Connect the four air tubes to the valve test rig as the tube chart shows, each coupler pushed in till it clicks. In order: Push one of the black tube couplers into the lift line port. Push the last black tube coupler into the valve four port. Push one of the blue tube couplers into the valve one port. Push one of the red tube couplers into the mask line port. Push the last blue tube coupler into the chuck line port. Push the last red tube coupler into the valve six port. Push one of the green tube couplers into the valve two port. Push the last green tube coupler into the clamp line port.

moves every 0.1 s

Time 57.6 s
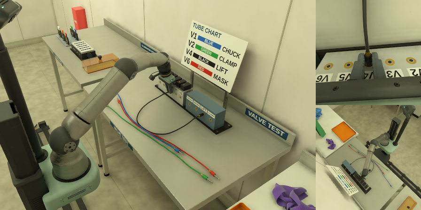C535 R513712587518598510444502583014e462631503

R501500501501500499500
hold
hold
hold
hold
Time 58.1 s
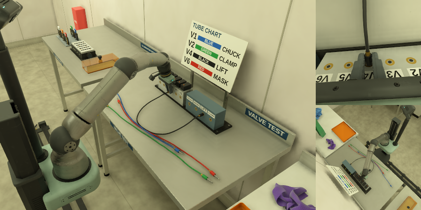C535 R513712587519598511444502583014e462631502

hold
R500500500500500500500
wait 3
R500500500500500500518
hold
hold
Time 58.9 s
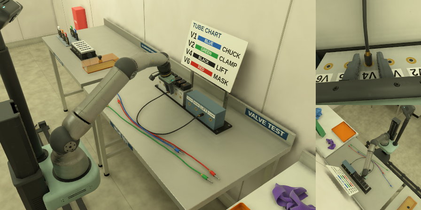C535 R513712587519598511444502583032e462631502

hold
R499496500501500499500
R496485499502499499500
R489474497501496499500
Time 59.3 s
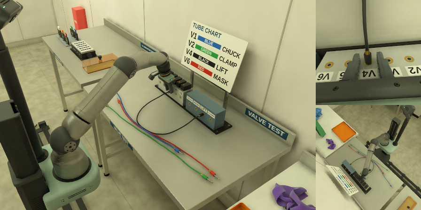C535 R512709587519597512444501583032e461628501

R478470497500490500500
R467474500500485500500
R460481505500483500500
R456488510500483500500
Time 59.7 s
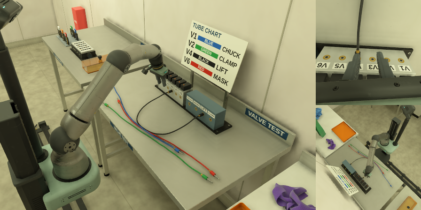C535 R499698587517597516428501570032e456619495

R456492513500482500500
R457495515500482501500
R457498517500483501500
R457501518500483500500e496502507
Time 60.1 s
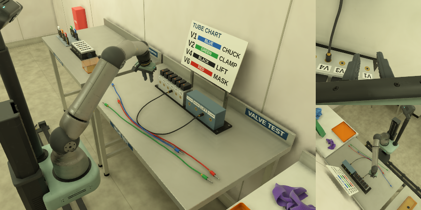C535 R479695594512597520412501548032e451615496

R456501520500482500500
R458503520500482500500
R458504521500482500500
R459505522500482500500
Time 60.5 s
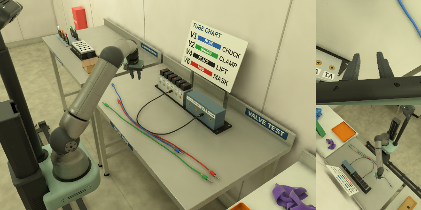C535 R460697603506597523402501522032e449618501

R460506523500482500500
R460507523500483500500
R460508524500483500500
R461510524500482500500
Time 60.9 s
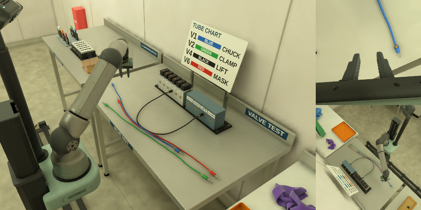C535 R442700613500597523400501494032e446624510

R462512524500482501500
R464513523500483501500
R468516521500485500500e493525522
R474518518501487500500
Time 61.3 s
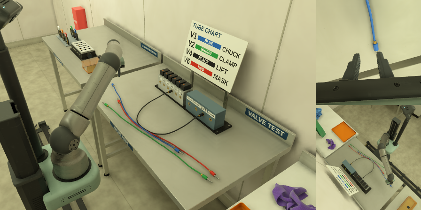C535 R426706623493597522405501469032e442634521

R483520512501491500500
R489518507500494500500
R495510503
hold
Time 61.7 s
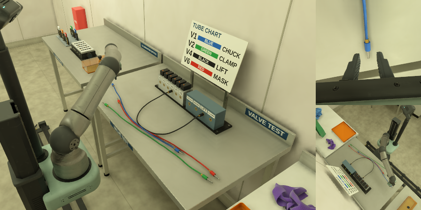C535 R421713627491597521409500459032e440640526

hold
hold
R501509501
R501519502500501500500
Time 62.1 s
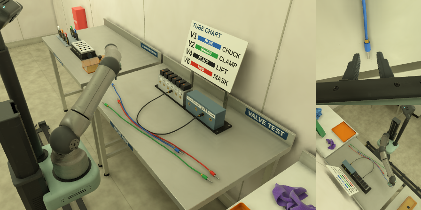C535 R421714627491597521409501459032e440641526

R501522502
R501519501
R501516501
R500514500
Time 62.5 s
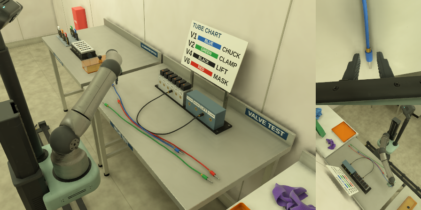C535 R421723628491597521408501460032e440645528

R500507500
hold
R500500500
hold
R501500500500500500468
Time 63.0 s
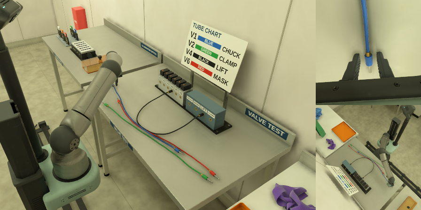C535 R421725628491597521408501460032e441645528

hold
R500500500
hold
R500498500
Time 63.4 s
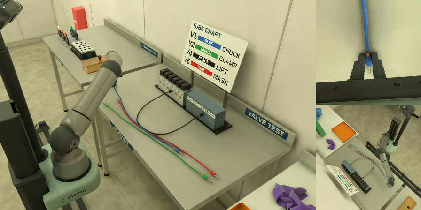C535 R421725628491597521408501460013e441646528

R503487498501502500500
R507477496501505500500
R513475492500510500500
R517479490499515500500
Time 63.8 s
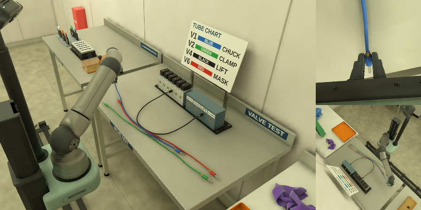C535 R424717626493597523405501468013e441639524

R521481488499517500500
R523484486500518500500
R525487485500518500500
R525489486499517500500e505486486
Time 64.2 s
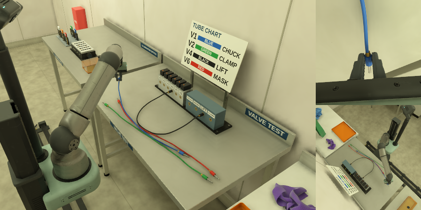C535 R434710620500597524400501495013e442630518

R526491486499517500500e505488488
R526493486500518500500
R527494486500518500500
R528495487500518500500
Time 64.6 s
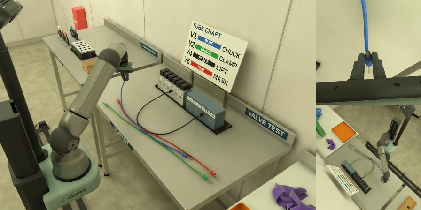C535 R446706614506597523403500522013e444625512

R529496487500518500500
R529497487499517500500
R529499488499517500500
R529500490500518499500
